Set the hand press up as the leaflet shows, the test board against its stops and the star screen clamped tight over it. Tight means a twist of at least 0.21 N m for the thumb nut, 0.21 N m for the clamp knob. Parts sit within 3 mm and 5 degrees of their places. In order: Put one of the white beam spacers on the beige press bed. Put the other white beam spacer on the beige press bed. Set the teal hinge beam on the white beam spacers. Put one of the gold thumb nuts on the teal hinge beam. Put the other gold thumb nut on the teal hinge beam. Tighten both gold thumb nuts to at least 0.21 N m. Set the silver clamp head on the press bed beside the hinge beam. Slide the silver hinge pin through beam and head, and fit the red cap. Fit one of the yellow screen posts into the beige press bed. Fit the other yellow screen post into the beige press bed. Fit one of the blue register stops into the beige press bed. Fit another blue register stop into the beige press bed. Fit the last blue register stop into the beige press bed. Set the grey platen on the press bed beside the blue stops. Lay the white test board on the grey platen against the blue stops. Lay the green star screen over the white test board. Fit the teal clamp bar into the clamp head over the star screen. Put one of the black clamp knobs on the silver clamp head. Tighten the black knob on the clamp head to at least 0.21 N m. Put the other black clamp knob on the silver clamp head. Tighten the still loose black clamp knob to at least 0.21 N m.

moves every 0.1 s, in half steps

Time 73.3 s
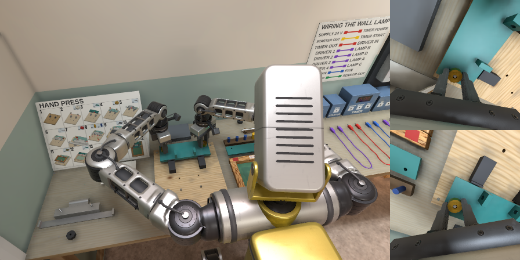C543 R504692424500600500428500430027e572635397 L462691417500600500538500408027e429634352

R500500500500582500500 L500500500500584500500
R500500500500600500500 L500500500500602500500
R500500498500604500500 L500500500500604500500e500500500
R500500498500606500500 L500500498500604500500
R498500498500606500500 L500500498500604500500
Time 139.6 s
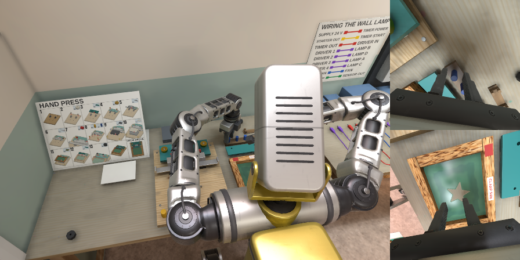C543 R566684386500600500484500599034e636616389 L535699438500600500559500581034e489628384

hold
L500500500500500500473
hold
hold
hold
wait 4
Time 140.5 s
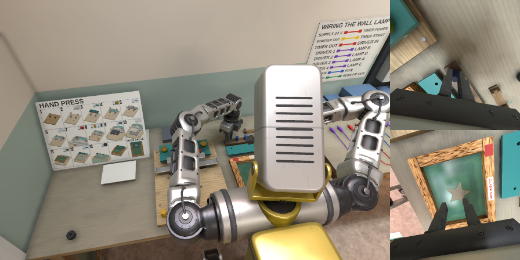C543 R566684386500600500484500599034e636616389 L535699437500600499559501581013e489628384

L500496502
L500476502
L500452500
L495432490e483454487
L483428473e469444484
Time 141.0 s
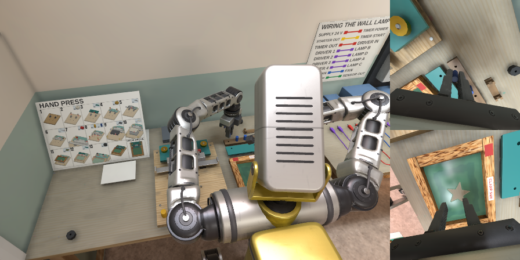C543 R566685386500600500484500599034e636616389 L534688436500600500559500581013e488623383

L469440448e441440477
L458458426e422444470
L451476415e414452461
L449488411e418464459
L447500411e422472458
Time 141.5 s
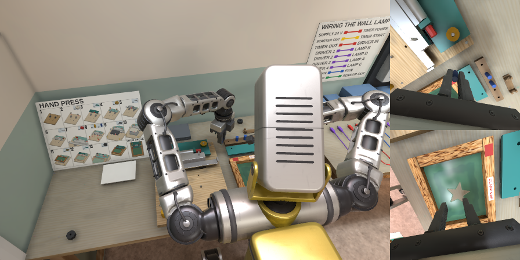C543 R566685386500600500484500599034e636616388 L522680415500600500559499581013e468609374

L447506413e426480456
L445510417e428486454
L440512419e429490450
L436512420e429496446
L432514424e429504442
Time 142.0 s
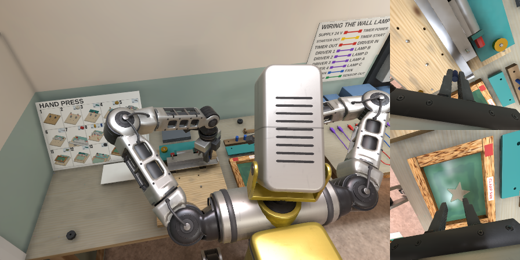C543 R566684386500600500484500599034e636616389 L506682393500600500559500581013e448605360

L428512430e428510434
L422510434e426518424
L417512441e426528418
L415514449e427548416
L412516455e429570412
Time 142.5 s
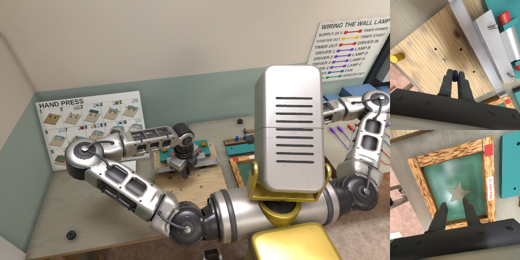C543 R566684386500600500484500599034e637616388 L484685376501600500559499581013e428612339

L416520461e437582410
L436526470
L461526482
L480516493
hold
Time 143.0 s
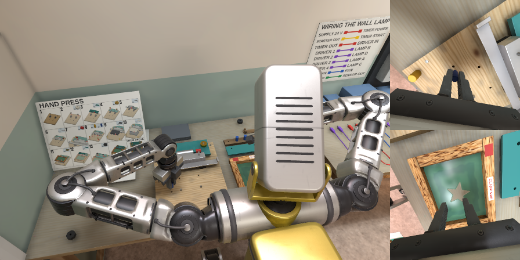C543 R566684386500600500484500599034e636616388 L472691371500600500559500581013e418627324

hold
hold
L496514498
L494526496
L496524496e496522498
L498516500
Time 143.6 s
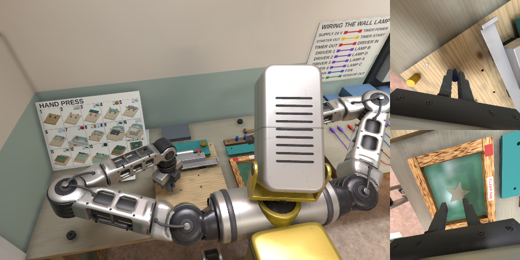C543 R566684386500600500484500599034e636616389 L471694370500600499559500581013e418629323

L498512500
L500510500
hold
hold
hold
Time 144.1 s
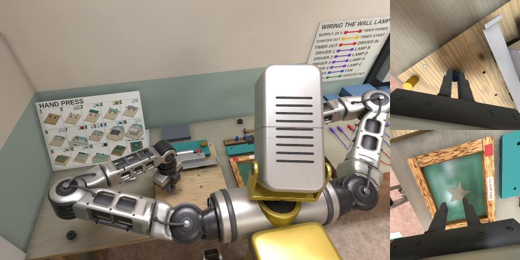C543 R566684386500600500484500599034e636616389 L471697370500600500559500581013e418630323

L500504500
L500510500
L500514500
L498512500
L498510502
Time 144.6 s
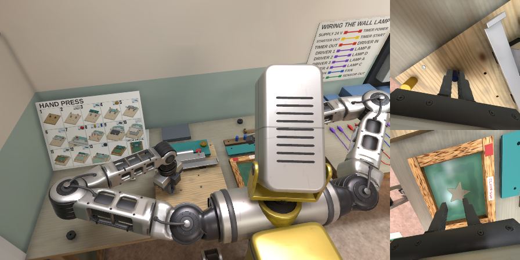C543 R566684386500600500484500599034e636616389 L471698370500600500559500581013e418631324

hold
hold
L498506500
L498504500
L498500500
L498498500
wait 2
L498500502
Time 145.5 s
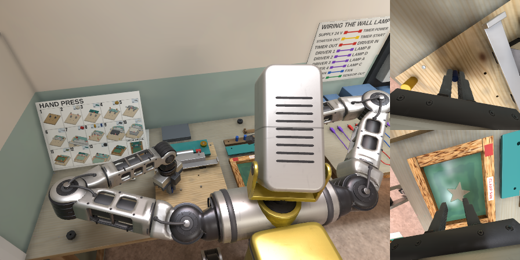C543 R566684386500600500484500599034e636616389 L471698370500600500559500581013e418631324

L498502502500500500515
hold
L500502500
hold
L500496498
L500466498
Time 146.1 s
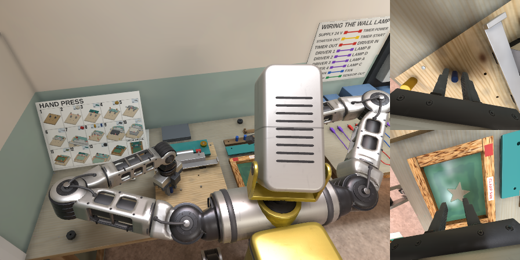C543 R566684386500600500484500599034e636616389 L471698370500600500559500581028e418631324

L504436504
L525440523500504500500
L549458547500508500500
L567472564500512500500e545444597
L574480570500514500504e556448601
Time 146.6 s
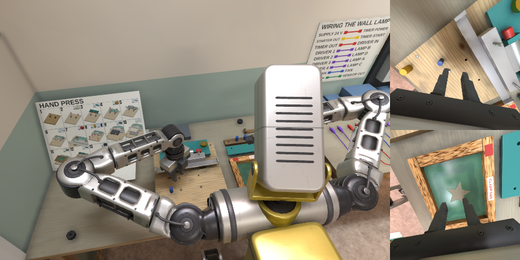C543 R566685386500600500484500599034e636616389 L480685379500600500563500577028e423621336

L576486570500516500500e563460598
L578488570500516498500e565474590
L578488572500516498500e570482582
L578490572502516498500e574488574
L576490572502514500500
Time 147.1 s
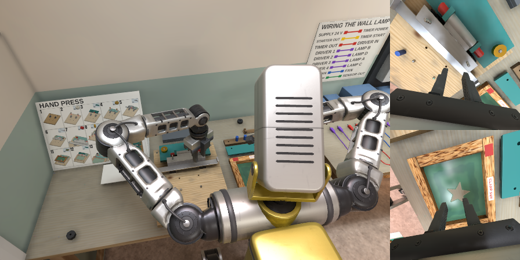C543 R566685386500600500484500599034e636616389 L502682398500600499574500567032e442614360

L576490572500514500500
L576490572500516498500
L578492572502516498500e583506551
L578494572502516500500e592508547
L578496574502516500500e596516541
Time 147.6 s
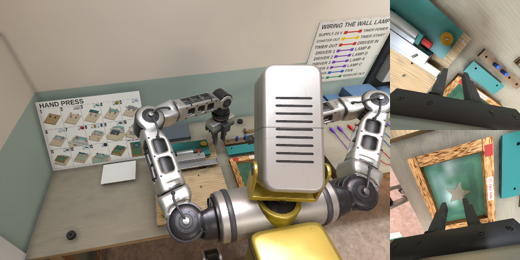C543 R566684386500600500484500599034e636616389 L523679418500600499583501556032e465615376

L576504574502516500500e600524536
L576510572502516500500e607532530
L568528566502516500500e605542524
L557548559502514500500
L536552540502510500500
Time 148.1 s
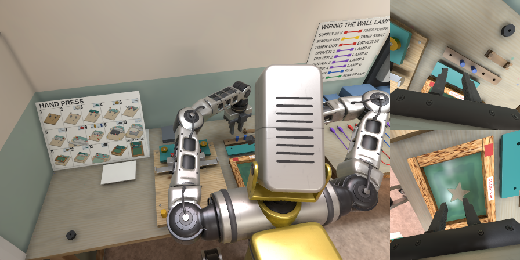C543 R566684386500600500484500599034e636616389 L543685436500600499590501543032e494626384

L515544519
L502524508
hold
L498502502
hold
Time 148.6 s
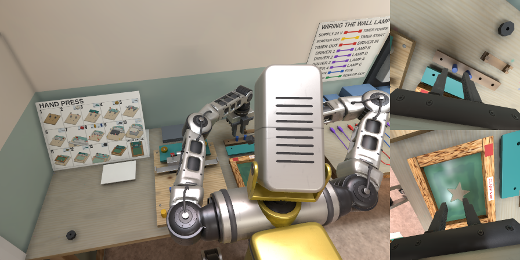C543 R566684386500600500484500599034e636616388 L545691439500600500591500541032e498630384

hold
hold
L500516500
L498532500
L498536500
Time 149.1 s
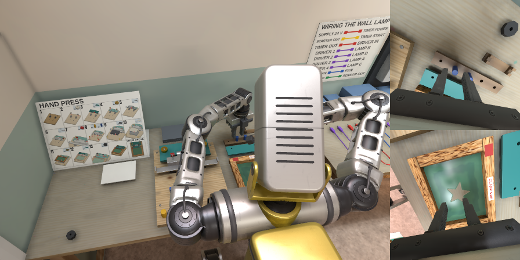C543 R566684386500600500484500599034e636616389 L545694439500600500591500541032e498632384

L500528500
L502520500
L502510500
hold
hold
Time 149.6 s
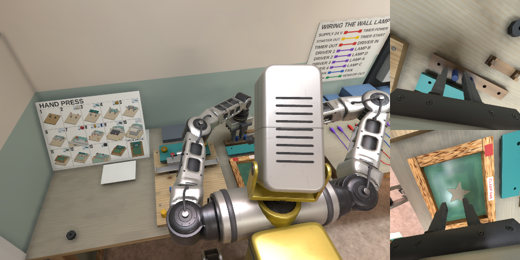C543 R566684386500600500484500599034e636616389 L545699439500600500591500541032e498635385

L500500500500500500475
hold
hold
hold
L500496500
L500474502
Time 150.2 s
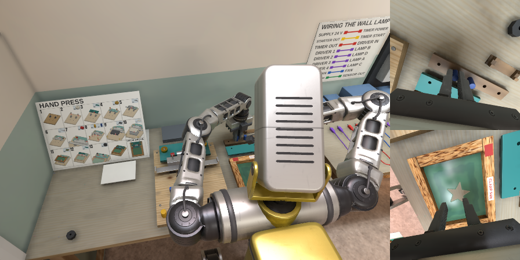C543 R566684386500600500484500599034e636616389 L545699439500600500591500541013e498635385

L498452498e496466496
L483444475
L469448446
L456458425
L447470415
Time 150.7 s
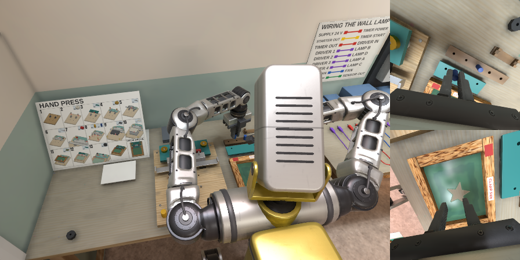C543 R566684386500600500484500599034e636616389 L539686429500600501591500541013e484622383

L437478416e401462470
L428480422e404466463
L418482429e404474457
L411484435e405484451
L409488439e409490445
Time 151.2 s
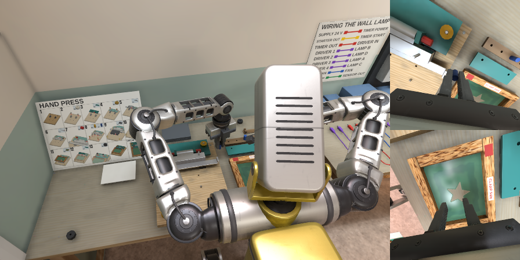C543 R566684386500600500484500599034e636616388 L519680409500600501591500541013e457614372

L409490443e411496439
L409492447498502500500e417502435
L409494449e422508430
L409500449e426516426
L411510451e432524424
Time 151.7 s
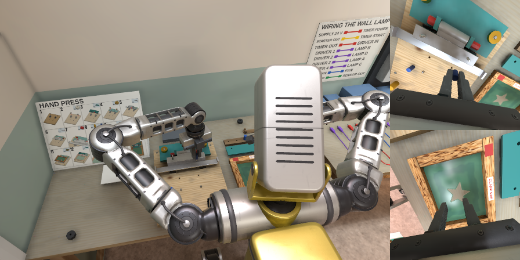C543 R566684386500600500484500599034e636616388 L494678394501600500591499540013e435616353

L416530453e440532427
L428546460
L453550475
L479544489
L494526498
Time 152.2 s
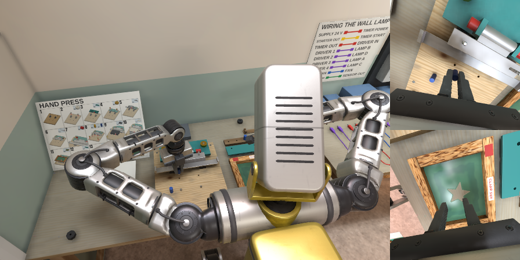C543 R566684386500600500484500599034e636616389 L479689385500600500592500540013e424624339

hold
hold
hold
L500516500
L500528502502500502500
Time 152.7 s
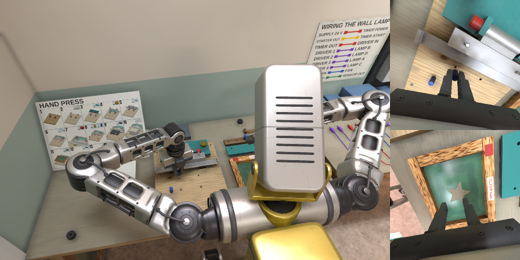C543 R566684386500600500484500599034e636616389 L479692385500600500591500540013e424625340

L500526500
L502516500
L500512500
L500512500
L500508500
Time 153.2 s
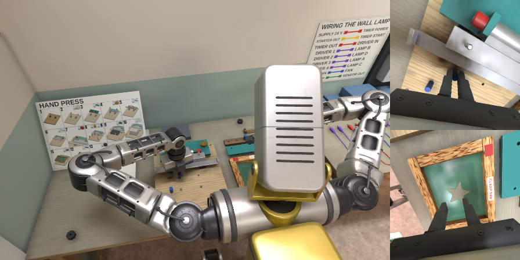C543 R566684386500600500484500599034e636616389 L479697386499600501591500540013e424627341

hold
hold
L500504500
L500510500
L500514502
L500514502
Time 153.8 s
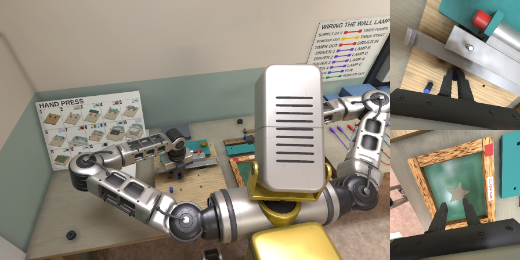C543 R566684386500600500484500599034e636616389 L479698386499600500591500540013e424628341

L500514500
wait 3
L500510500
L500506500
L500502500
L500500500
hold
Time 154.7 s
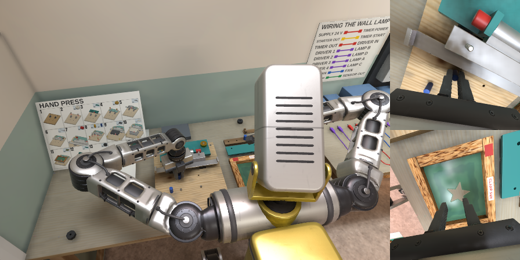C543 R566684386500600500484500599034e636616389 L479698386499600500592500540013e424628341

hold
L500502500
L500504500500500500515
hold
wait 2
R500500504 L500494500
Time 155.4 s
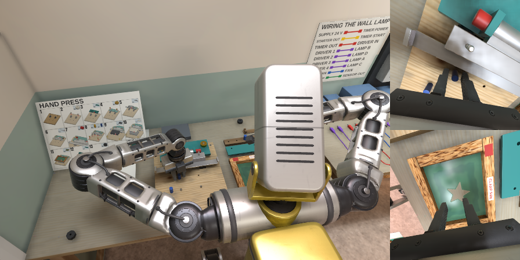C543 R566684386500600500484500599034e636616389 L479698386499600500591500540028e424628341

R494502528 L500464502e500480492
R487504557e485502509 L500434504500498500500e501470488
R481504581 L498428508500488500500e503472490
R479502595 L493438516500476500500
R480504599 L492452530500468500500
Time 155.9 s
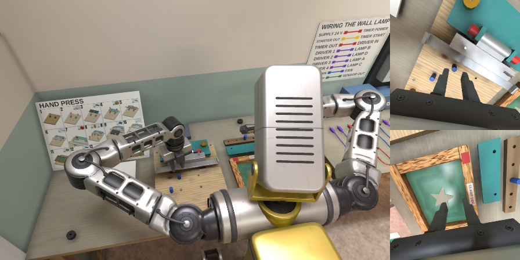C543 R562685403500600499484501599034e632618392 L478684387500600501587500549028e424622339

R482504601 L492462542500464500540
R482506603502500500500 L489474551498462500540
R480508603 L489482555498462500540
R480510599e447512521 L491490560500462500540e522486531
R483514589 L491496562500462500535e522488531
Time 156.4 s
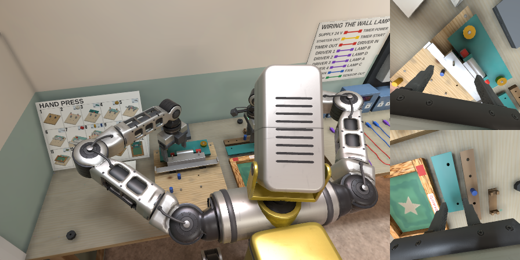C543 R557687430500600499484501599034e620622398 L475677401500600500565501576104e429618346

R486518565 L489502559500462500500e522494533
R490520539 L487506557500462500500e522498531
R495512520 L487506559502462500500
L487508559502462500500
R500500500 L487508561502462500500
